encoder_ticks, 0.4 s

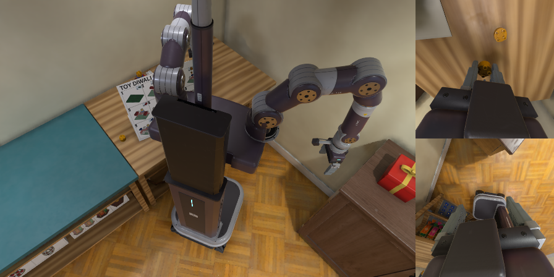R joints 74 33 29 110 1 7 -5, 146 -490 131, 0 0 -100, -94 -34 0, 94. L joints 12 60 20 64 1 35 112, 540 290 91, 1 -1 -100, 82 57 1, 31. Torso joints 780. Base. Camera -558 -217 1148, 51 20 -83, 38 -93 0
2893,2428,2377,3305,2055,2132,1993,94,2187,2733,2280,2772,2059,2447,3317,31,780,0,0,2048

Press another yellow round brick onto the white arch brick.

2893,2428,2377,3305,2054,2132,1994,94,2321,2636,2331,2877,2049,2394,3123,21,780,0,0,2048
